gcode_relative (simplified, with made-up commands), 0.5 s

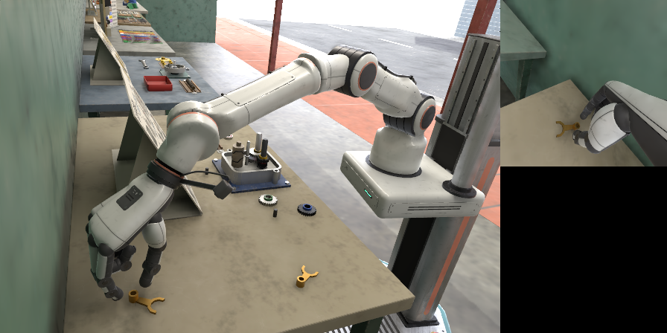R 807 443 35, 0 0 -100, 86 52 0, 16, tips 21 40 177, 22 92 178, 9 62 105, -14 57 94, -30 56 85. Base. Camera 728 958 534, -19 -87 -45, -98 17 9

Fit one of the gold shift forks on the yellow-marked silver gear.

G91 G1 X-1.8 Y0.5 Z-15.5 A0.0 B0.0 C0.0 S16.2
